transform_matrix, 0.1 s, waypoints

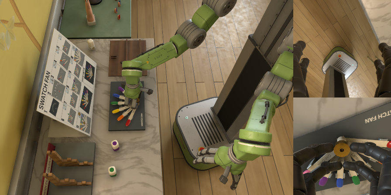R 548 -56 835, 0 0 -100, 58 82 0, 25, tips 18 -20 131, 18 21 131, -18 8 130, -18 -8 130. L 386 397 1014, 16 -2 -99, 61 -79 12, 126, tips 18 74 147, 18 -74 147, -18 -74 147, -18 74 147. Base. Camera 704 535 1898, -18 -48 -86, -95 32 2
right matrix: -0.815 0.579 0.000 0.548 0.579 0.815 -0.002 -0.056 -0.001 -0.002 -1.000 0.835; gripper: 0.025; thumb: 0.018 -0.020 0.131; index: 0.018 0.021 0.131; middle: -0.018 0.008 0.130; ring: -0.018 -0.008 0.130
left matrix: 0.778 0.607 0.163 0.386 0.618 -0.786 -0.019 0.397 0.117 0.116 -0.986 1.014; gripper: 0.126; thumb: 0.018 0.074 0.147; index: 0.018 -0.074 0.147; middle: -0.018 -0.074 0.147; ring: -0.018 0.074 0.147
base: 0.000 0.000 0.000

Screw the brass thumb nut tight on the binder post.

right matrix: -0.993 0.120 0.000 0.551 0.120 0.993 -0.003 -0.048 0.000 -0.003 -1.000 0.836; gripper: 0.039; thumb: 0.018 -0.029 0.132; index: 0.018 0.030 0.131; middle: -0.018 0.023 0.130; ring: -0.018 -0.024 0.130
left matrix: 0.777 0.607 0.164 0.386 0.618 -0.786 -0.018 0.397 0.118 0.116 -0.986 1.014
